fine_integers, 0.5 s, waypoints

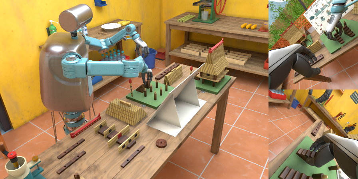R 539 75 823, 0 0 -100, 72 70 0, 28, tips 14 25 124, 23 68 125, 6 68 125. L 548 294 936, 0 0 -100, -79 61 0, 27, tips 16 -26 124, 24 -68 126, 6 -68 125. Base. Camera 271 -1427 1641, 10 86 -50, 99 -14 -5
53897,7480,82256,-12228,-28928,-52,2813,1448,2488,12429,2323,6790,12510,600,6811,12526,54793,29414,93630,-13776,28203,49,2742,1559,-2552,12396,2362,-6795,12560,607,-6794,12506,0,0,0

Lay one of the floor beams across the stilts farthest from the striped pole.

52695,3242,91867,-13639,-28345,-95,2957,1546,2454,12434,2325,6913,12510,601,6885,12526,54778,29419,93643,-13776,28199,51,2747,1577,-2610,12393,2361,-6800,12559,603,-6745,12503,-3,-2,0
